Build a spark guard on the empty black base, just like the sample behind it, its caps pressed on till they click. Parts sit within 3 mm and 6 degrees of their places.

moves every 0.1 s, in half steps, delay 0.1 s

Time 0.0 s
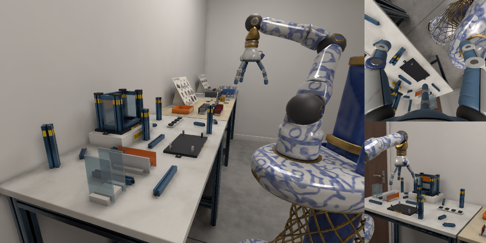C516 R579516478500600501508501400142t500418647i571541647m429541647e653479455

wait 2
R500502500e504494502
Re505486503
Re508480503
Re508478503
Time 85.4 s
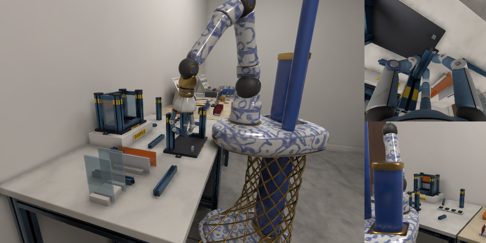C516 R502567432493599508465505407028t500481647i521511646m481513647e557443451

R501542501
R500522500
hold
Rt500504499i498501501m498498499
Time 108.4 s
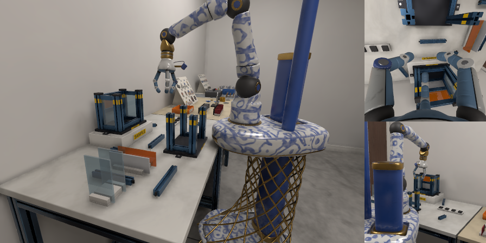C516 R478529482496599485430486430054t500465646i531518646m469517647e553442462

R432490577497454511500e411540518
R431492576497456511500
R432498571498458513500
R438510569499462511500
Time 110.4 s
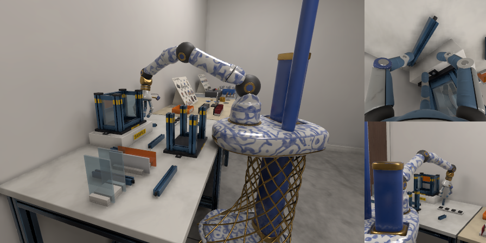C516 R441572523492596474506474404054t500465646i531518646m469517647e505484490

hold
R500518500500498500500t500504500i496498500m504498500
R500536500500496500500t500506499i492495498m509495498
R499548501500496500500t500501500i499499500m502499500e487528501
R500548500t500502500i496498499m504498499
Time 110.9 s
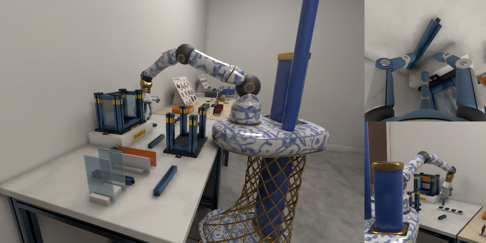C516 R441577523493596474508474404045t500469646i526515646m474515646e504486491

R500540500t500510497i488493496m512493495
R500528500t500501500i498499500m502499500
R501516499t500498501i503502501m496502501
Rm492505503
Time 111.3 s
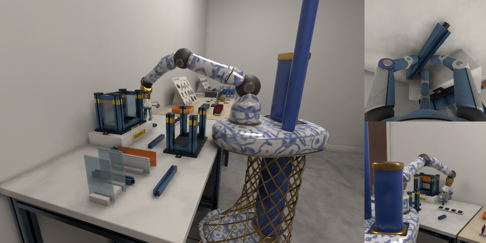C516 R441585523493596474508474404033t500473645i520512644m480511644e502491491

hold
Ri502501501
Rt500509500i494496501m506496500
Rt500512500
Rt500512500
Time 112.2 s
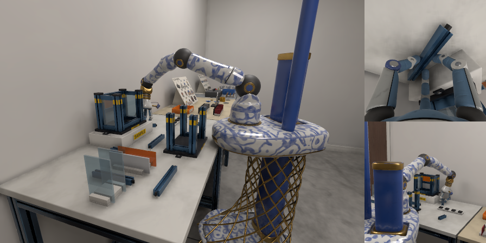C516 R441585523493596474508474404031t500480648i521513647m479513647e502491491

Rt500514494i493492496m506493498
R500500500t500514492i493489495m506490496
Rt500513491i492486494m506487495
hold
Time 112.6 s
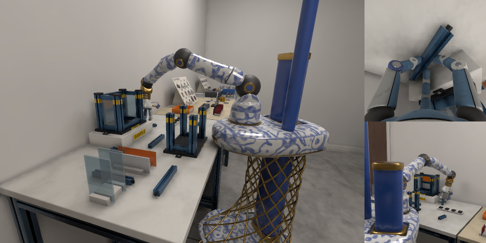C516 R441585523493596474508474404028t500483648i520514647m480515648e502491491

hold
hold
R500472500
R504446502501504499500
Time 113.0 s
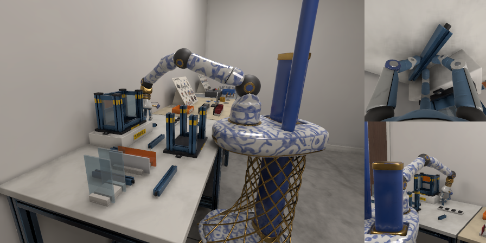C516 R441585523493596474508474404027t500481647i519511646m481512646e502491491

R522440504502518496500
R542442508505534493500
R563444516508552491500e531432456
R578444518509566489500e535430450
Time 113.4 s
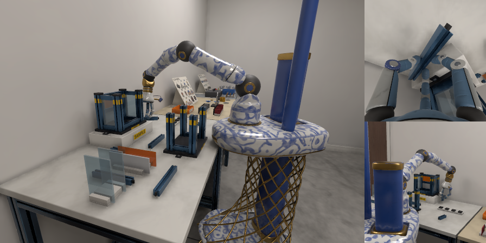C516 R446574524492597477494476403027t500480647i519511646m481512646e506481488

R584446519508572491500e542432451
R587446519509574492500e546438453
R587448519507574493500e548444454
R587448519507574496500e549448459
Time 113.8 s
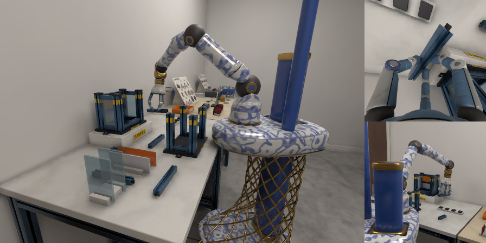C516 R464562529488599488445484418027t500480647i519511646m481512646e516466477

R585448520506574497500e552452459
R585448520506574500500e552458462
R585448520505574503500e554462462
R585448520504574504500e554468462
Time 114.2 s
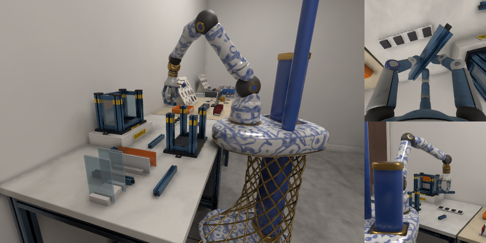C516 R482550533485599501409486460027t500480647i519511646m481512646e528454468

R584448519504572507500e552474462
R581452519504568507500
R564460515503556506500
R546472512503542506500
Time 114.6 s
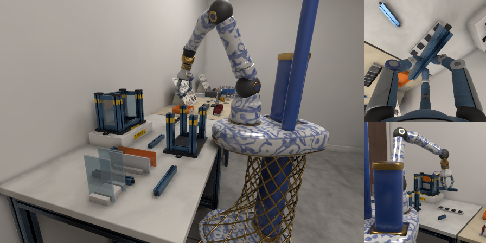C516 R501539538482598512403481512026t500480647i518511646m481512646e540448460

R525484507501524504500
hold
hold
hold
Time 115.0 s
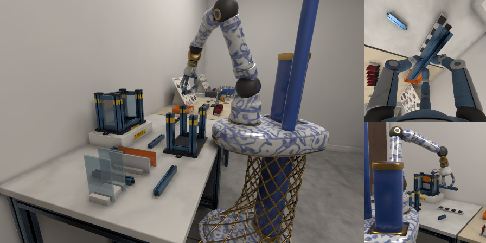C516 R507535539481597517408477530026t500480647i518511646m481512646e542447456

hold
B500504500
B501511500
B503518500
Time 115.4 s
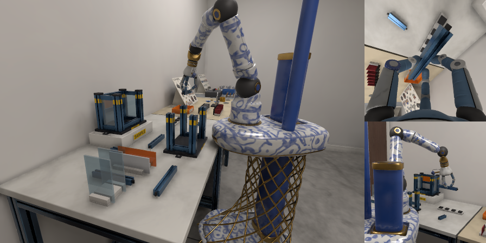C516 R507536539482597517407477530026t500480647i518511646m481512646e542447455

B504525500
B504532500
B505538500
B506543500
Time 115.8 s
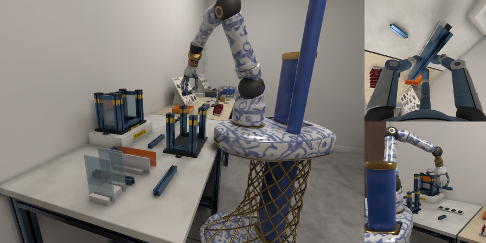C516 R508536528482597517407478530026t500480647i518511646m481512646e543447445

B506548499
B507552499
B508555500
B508556500
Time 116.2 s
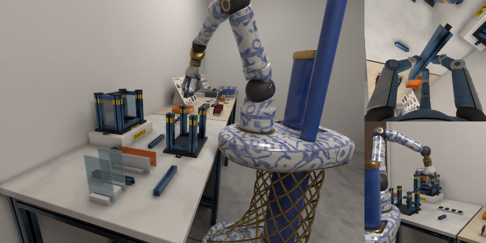C516 R510535507482597517407477531026t500480647i518511646m481512646e545447424

B507556500
B507557500
B507555500
B507553499
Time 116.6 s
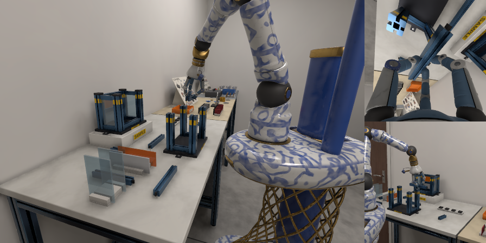C516 R512535482482597517407477530026t500480647i518511646m481512646e547447399

B507550499
B506546500
B505540500
B505534500
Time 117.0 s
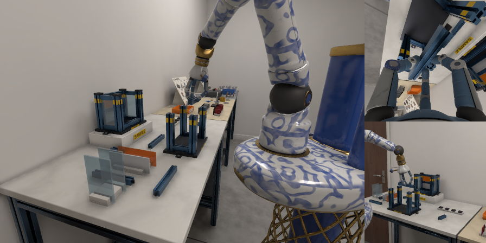C516 R514535460482597517408477531026t500480647i518511646m481512646e549447377

B504528500
B503521500
B502513500
hold
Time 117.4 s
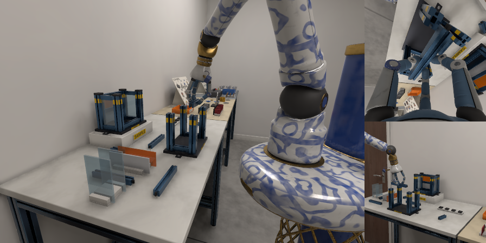C516 R515535447482597517408477531026t500480647i518511646m481512646e549447364

hold
hold
hold
R502516496
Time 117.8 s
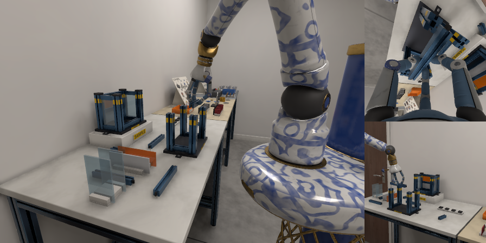C516 R515535446482597517408477531026t500480647i518511646m481512646e549447363

R502532493
R500522494
R500506497
hold
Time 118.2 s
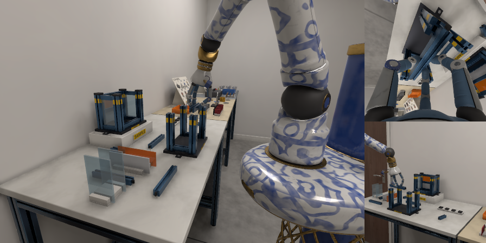C516 R515540445482597517408477531026t500480647i518511645m481512646e549447363

hold
hold
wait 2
R509498513503500495500
R516498526506500489500
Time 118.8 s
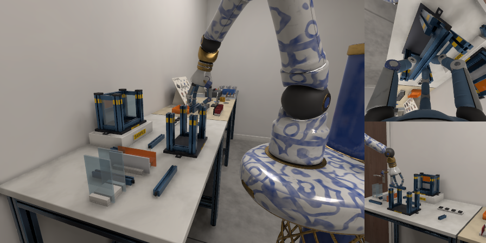C516 R515540445482597517407478531026t500480647i518511645m481512646e549447363

R517500528506500489500
R513500523506500492500
R509502513504500496500
R504504504504502499500
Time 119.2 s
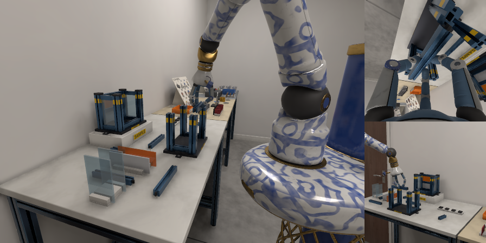C516 R518540451489597521406483530026t500480647i518511645m481512646e545449365

R500506500
R499508499
R499508499
R497508497500502500500
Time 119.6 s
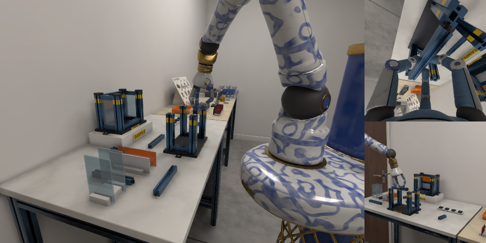C516 R519542451490597523406483530026t500480647i518511645m481512646e545449364

R497506497
R497506497
R499506499497500500500
R501504501496498501500
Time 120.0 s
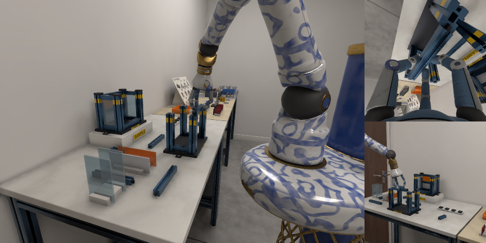C516 R518544450490597523406483531026t500480647i518511645m481512646e544450364

R501504501
R501504501499498501500
R501504501497500500500
R501504501496500501500
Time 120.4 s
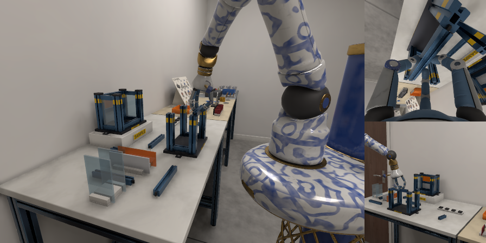C516 R518545451489597520406483530026t500480647i518511645m481512646e544449366

hold
R500500500
hold
hold
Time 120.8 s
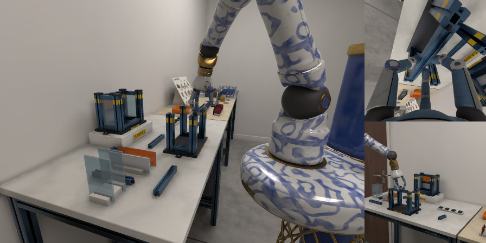C516 R518545451488598519406483530026t500480647i518511645m481512646e544449368

R501524501e484508506
R500550500
R500562500
R500566500
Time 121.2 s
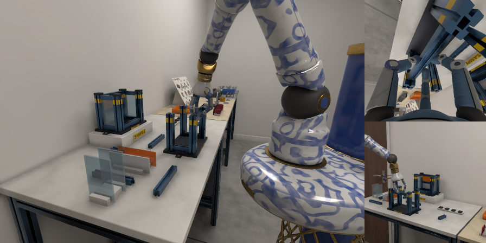C516 R518553451489598519406483530026t500480647i518511645m481512646e541450370

R500568500
R500568500e469520531
R500566500e469522531
R500566500
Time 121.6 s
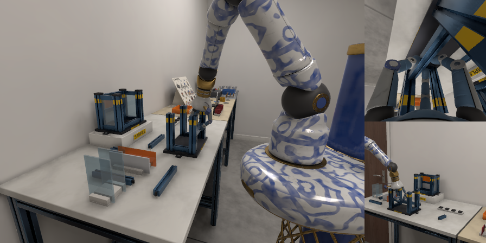C516 R518568451489598519406483531026t500480647i518511645m481511646e535454377

R501558501
R503548500
R501530499
R500516500
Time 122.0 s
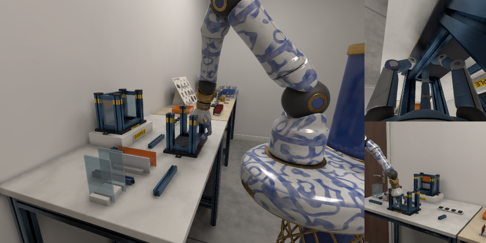C516 R518580451489598519406483531026t500480647i518511645m481511646e530458385

R500512500
R500510500
hold
hold
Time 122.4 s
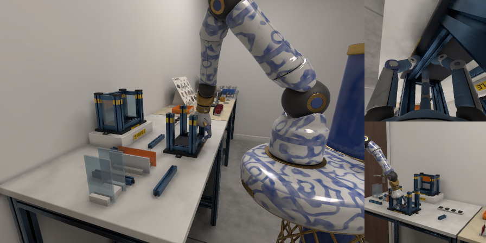C516 R518583451488598519406483531026t500480647i518511645m481512646e529459387

hold
Rt500501500i501500501m499500500
R497502500t500500501i499500500m501500500
Rt500499500i501500500m499500500
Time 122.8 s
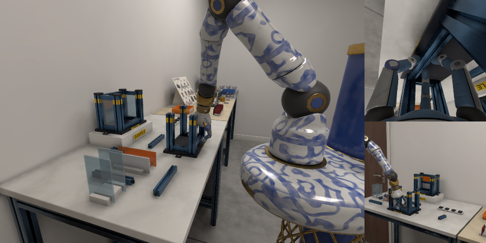C516 R518583451488598519406483531027t500480647i518512646m481513646e529459387

Rt500499499i502500499m498500500
R500500500t500499499
Rt500498499i503501500m497501500
Rt500490500i510505501m491504500
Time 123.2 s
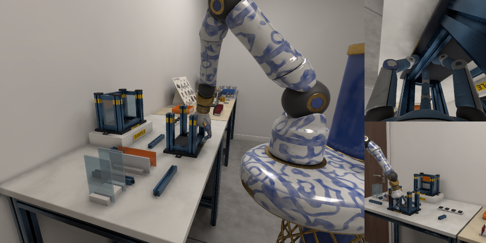C516 R518583451488598519406483530031t500477647i519512645m480513646e529460387

Rt500487500i512506501m488505500
Rt500490500i509505501m491504500
Ri504502501m496502501
hold
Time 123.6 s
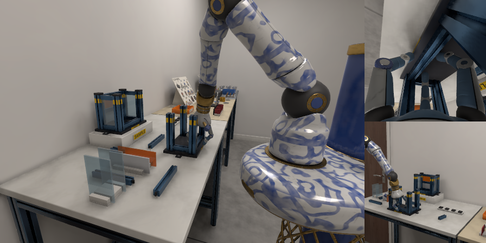C516 R518583451488598519406483530054t500465647i530518646m469518646e529460387

Rm501500500
hold
R499500501
R499492501
R497480500
R499464499
R500448500
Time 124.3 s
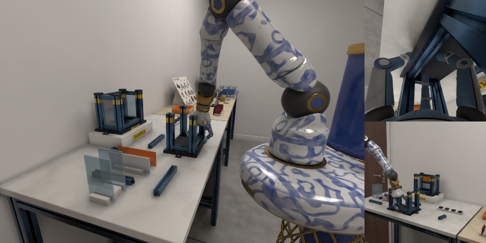C516 R518581451488598519406483530054t500465647i530518647m470518647e530459386

R500430500e524480457
R500414500e530478449
R499404499
R499402499
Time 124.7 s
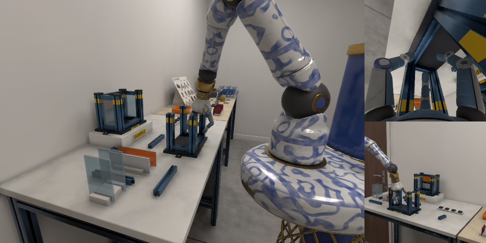C516 R518566451488597519406483530054t500465647i530518647m470518647e536454377

R495412488499500499500
R487426471497500497500e523492450
R477442451496500496500e513502443
R468460429493500495500e512506438
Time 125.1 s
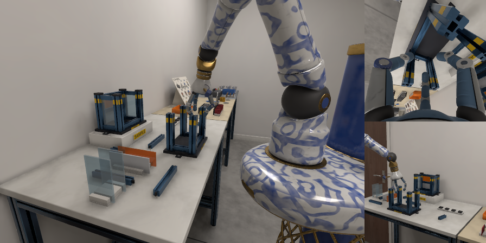C516 R517546448488598518406483530054t500465647i530518647m470518647e544449367

R462476416493500495500e511512437
R458488408493500495500e508516437
R460504410492498494500e503518446
R462522416490498495500e498518459
